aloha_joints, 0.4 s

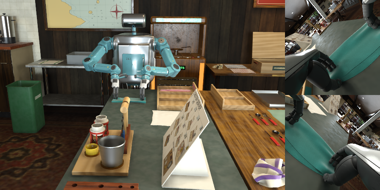R joints 64 27 -77 95 22 -71 69, 562 -90 17, 9 1 -100, 99 6 9, 33, tips 16 24 124, 22 72 125, 4 72 125. L joints 51 25 -59 96 16 -74 55, 564 106 16, 9 0 -100, -99 5 -9, 34, tips 15 -23 124, 21 -72 125, 4 -72 125. Torso joints 324. Base. Camera 2456 212 601, -96 -5 -28, -6 100 1
[0.897, 0.435, -1.037, 1.674, 0.285, -1.300, 0.963, 0.36, 0.015, -0.023, 0.124, 0.021, -0.072, 0.125, 0.004, -0.072, 0.125, 1.113, 0.478, -1.344, 1.666, 0.391, -1.234, 1.196, 0.34, 0.016, 0.024, 0.124, 0.022, 0.072, 0.125, 0.004, 0.072, 0.125, 0.324, 0.000, 0.000, 0.000]

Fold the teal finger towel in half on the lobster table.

[0.910, 0.425, -1.031, 1.644, 0.328, -1.311, 0.938, 0.37, 0.015, -0.021, 0.124, 0.021, -0.072, 0.125, 0.004, -0.072, 0.126, 1.120, 0.466, -1.341, 1.638, 0.429, -1.236, 1.172, 0.39, 0.014, 0.018, 0.125, 0.022, 0.072, 0.125, 0.004, 0.072, 0.126, 0.323, 0.000, 0.000, 0.000]
